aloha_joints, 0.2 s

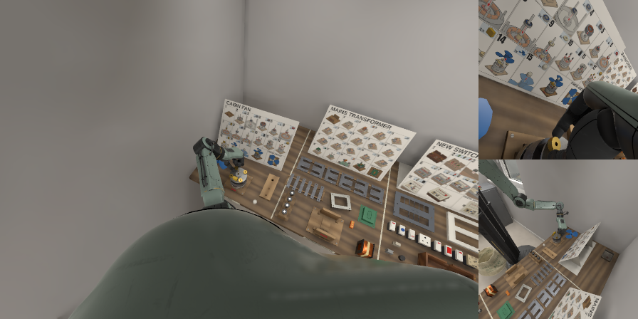R joints 3 23 62 -42 -87 68, 608 -162 104, -26 -11 -96, 29 -96 4, 8, tips 14 36 148, 21 74 150, 8 54 76, -13 52 68. Torso joints 834. Base. Head -17 57. Camera 98 -21 1001, 51 -16 -84, -30 -95 0
[0.045, 0.407, 1.085, -0.731, -1.511, 1.195, 0.07, 0.014, 0.036, 0.148, 0.021, 0.074, 0.150, 0.008, 0.054, 0.076, -0.013, 0.052, 0.068, 0.834, 0.000, 0.000, 0.000, -0.302, 1.000]

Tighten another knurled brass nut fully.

[0.045, 0.406, 1.081, -0.732, -1.507, 1.196, 0.09, 0.015, 0.033, 0.147, 0.020, 0.076, 0.149, 0.008, 0.053, 0.076, -0.013, 0.051, 0.068, 0.834, 0.000, 0.000, 0.000, -0.303, 1.000]
